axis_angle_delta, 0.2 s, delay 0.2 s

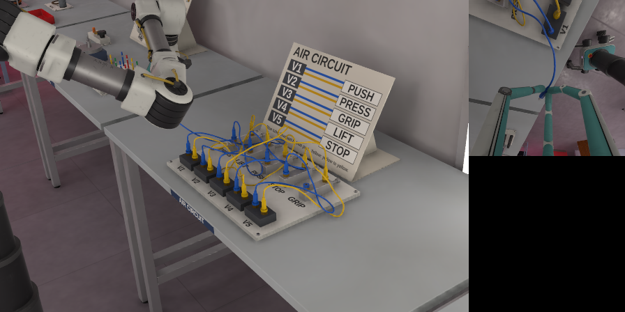R 514 -240 169, 2 29 -96, -76 63 17, 4, tips 0 -11 198, 4 6 197, -4 7 197. Base. Camera -893 -1239 902, 77 42 -48, 44 -90 -7

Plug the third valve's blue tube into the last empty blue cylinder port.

position: -0.4 -0.2 7.1; rotation: 0.22 0.13 -0.97 20.6; gripper: 1.3; thumb: 0.0 1.9 -0.7; index: -1.7 -1.3 -0.9; middle: 1.7 -1.4 -0.9
base: 0.0 0.0 0.0
